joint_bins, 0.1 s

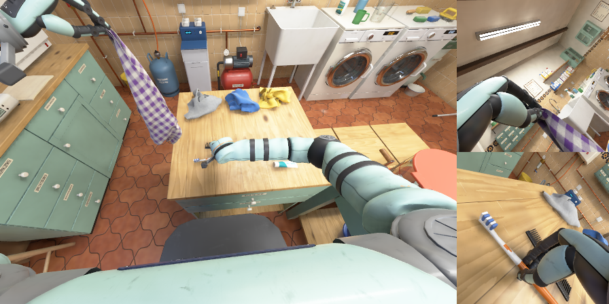R joints 56 25 -77 94 43 -81 99, 451 13 833, 0 0 -100, 97 25 0, 8, tips 13 24 105, 18 46 105, 3 43 106. L joints 38 61 5 121 98 -56 20, 475 202 1300, 54 -54 -64, -46 45 -77, 0, tips 14 -41 102, 16 -48 106, 4 -37 101. Torso joints 310. Base. Head -6 54. Camera 94 -6 1425, 53 -6 -85, -10 -100 1

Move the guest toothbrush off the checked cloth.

129 129 129 130 130 126 128 2 128 130 127 128 128 128 128 127 127 128 128 128 129 128 128 128 0 128 128 128 128 128 128 128 128 128 128 128 128 128 128 128
